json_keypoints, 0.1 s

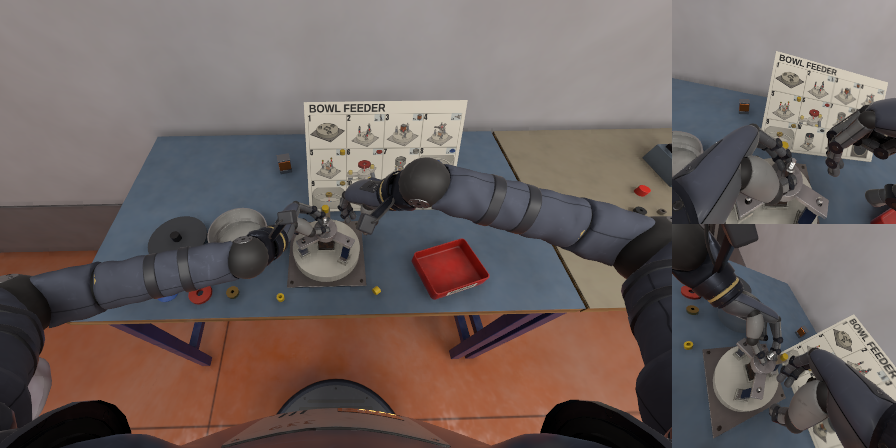R 476 -48 177, 0 0 -100, 73 68 0, 31, tips 15 24 124, 23 70 125, 6 70 125, -10 39 64, -22 39 59. L 504 30 134, 23 -74 -63, -96 -28 -2, 9, tips 16 -31 124, 24 -54 125, 8 -55 124, -10 -42 56, -22 -42 51. Base. Head 0 55. Camera 119 0 679, 58 0 -82, 0 -100 0
{"right": {"points": [475.9, -47.6, 296.6, 457.4, -65.3, 176.6, 494.8, -30.3, 176.6], "thumb": [15.2, 23.6, 124.4], "index": [23.4, 69.7, 125.2], "middle": [6.3, 70.0, 125.0], "ring": [-9.9, 39.5, 64.4], "little": [-21.6, 39.2, 58.6]}, "left": {"points": [476.2, 118.8, 209.9, 490.2, 25.6, 134.1, 517.6, 33.7, 134.7], "thumb": [15.8, -31.3, 124.1], "index": [24.4, -54.2, 125.3], "middle": [7.8, -55.5, 123.8], "ring": [-10.0, -42.1, 56.3], "little": [-21.6, -41.6, 51.0]}, "base": [0.0, 0.0, 0.000], "head": [-0.001, 0.959]}

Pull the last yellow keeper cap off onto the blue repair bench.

{"right": {"points": [516.0, -15.7, 309.5, 499.6, -35.5, 189.5, 532.9, 3.8, 189.5], "thumb": [15.3, 23.3, 124.3], "index": [23.4, 69.6, 125.2], "middle": [6.3, 70.1, 125.0], "ring": [-9.9, 39.4, 65.5], "little": [-20.7, 39.2, 59.9]}, "left": {"points": [476.8, 118.4, 196.7, 493.5, 27.3, 119.8, 512.7, 33.0, 119.8], "thumb": [17.8, -54.4, 115.4], "index": [21.3, -42.9, 120.5], "middle": [5.8, -45.3, 120.0], "ring": [-10.5, -41.6, 56.8], "little": [-21.0, -40.8, 51.6]}}
